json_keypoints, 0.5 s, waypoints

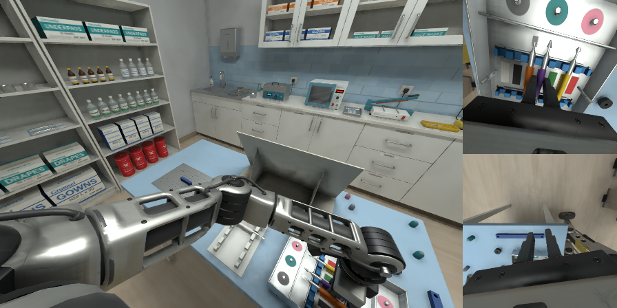R 300 -420 150, 0 0 -100, -100 -9 0, 22. L 367 -132 20, 0 0 -100, 98 -21 0, 14. Base. Camera 119 41 533, 74 38 -55, 46 -89 0
{"right": {"points": [300.1, -420.2, 269.6, 321.3, -418.5, 149.6, 279.2, -422.4, 149.6]}, "left": {"points": [366.9, -132.5, 140.2, 383.8, -135.5, 20.2, 350.8, -128.4, 20.1]}, "base": [0.0, 0.0, 0.000]}

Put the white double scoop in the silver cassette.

{"right": {"points": [300.3, -419.7, 269.6, 321.5, -418.0, 149.7, 279.4, -421.8, 149.6]}, "left": {"points": [367.9, -131.8, 148.6, 383.7, -135.4, 28.5, 350.8, -128.6, 28.7]}}
